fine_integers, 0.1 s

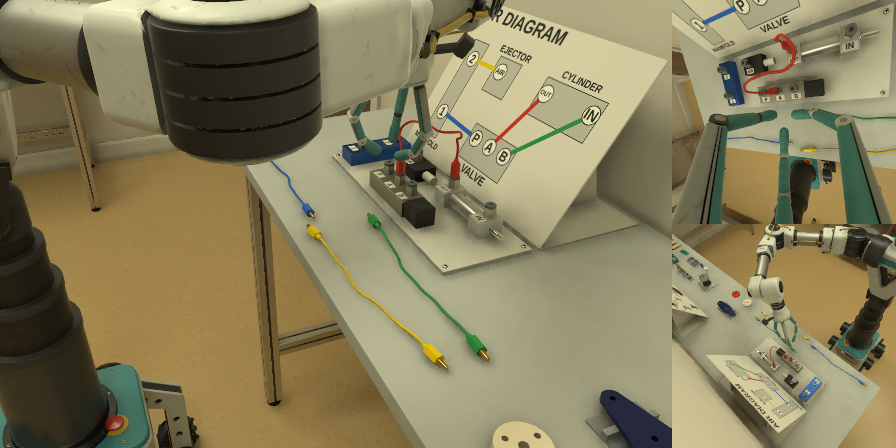R 564 -187 129, 14 38 -92, -64 -67 -38, 25, tips 0 -19 199, 17 10 199, -16 9 199. Base. Camera 161 -897 494, 35 78 -52, 91 -41 0
56405,-18726,12920,-25495,9685,-15,2475,0,-1860,19897,1657,992,19948,-1583,941,19919,0,0,0

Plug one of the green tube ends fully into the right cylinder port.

54120,-20610,9513,-24564,4805,-1270,2457,0,-1775,19911,1695,1038,19975,-1610,948,19925,1,18,-3
